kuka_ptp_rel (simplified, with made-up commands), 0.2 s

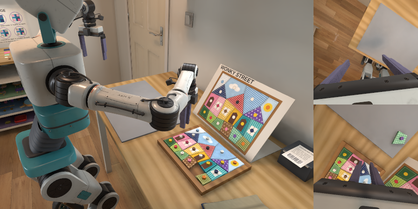R joints 77 55 -75 92 -97 95 -74, 493 -321 853, 0 0 -100, 93 36 -1, 30. L joints 116 66 -84 122 -64 109 -89, 332 280 1045, 0 1 -100, 50 -87 0, 128. Torso joints 306. Base. Camera -94 -908 1451, 50 69 -52, 81 -59 0

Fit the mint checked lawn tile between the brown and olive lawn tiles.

R: PTP_REL {A1 0.85, A2 -8.05, A3 -0.52, A4 -4.83, A5 -1.21, A6 0.53, A7 3.07}
L: PTP_REL {A1 0.03, A2 0.00, A3 0.02, A4 0.05, A5 0.03, A6 0.01, A7 0.05}
